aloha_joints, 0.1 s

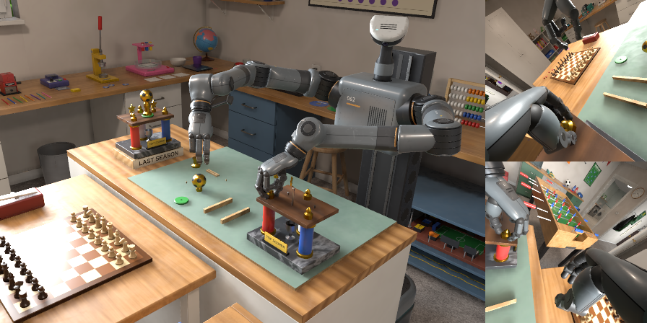R joints 90 54 -74 67 108 -60 -15, 736 -169 251, 0 0 -100, 71 71 0, 30, tips 17 24 124, 26 70 124, 6 70 124, -13 40 67. L joints 82 54 -78 104 62 -55 52, 644 25 174, 3 -1 -100, -90 43 -4, 18, tips 17 -26 123, 25 -61 125, 6 -61 124, -13 -40 66. Torso joints 559. Base. Camera 1520 833 799, -63 -67 -40, -73 68 2
[1.434, 0.937, -1.366, 1.816, 1.080, -0.965, 0.915, 0.19, 0.017, -0.026, 0.123, 0.025, -0.061, 0.125, 0.006, -0.061, 0.124, -0.013, -0.040, 0.066, 1.577, 0.945, -1.296, 1.170, 1.886, -1.048, -0.263, 0.31, 0.017, 0.024, 0.124, 0.026, 0.070, 0.124, 0.006, 0.070, 0.124, -0.013, 0.040, 0.067, 0.559, 0.000, 0.000, 0.000]

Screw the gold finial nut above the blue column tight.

[1.434, 0.941, -1.364, 1.816, 1.098, -0.953, 0.881, 0.02, 0.020, -0.055, 0.114, 0.024, -0.045, 0.120, 0.006, -0.049, 0.119, -0.013, -0.040, 0.064, 1.577, 0.945, -1.296, 1.170, 1.886, -1.048, -0.263, 0.31, 0.017, 0.024, 0.124, 0.026, 0.070, 0.124, 0.006, 0.070, 0.124, -0.013, 0.040, 0.067, 0.559, 0.000, 0.000, 0.000]
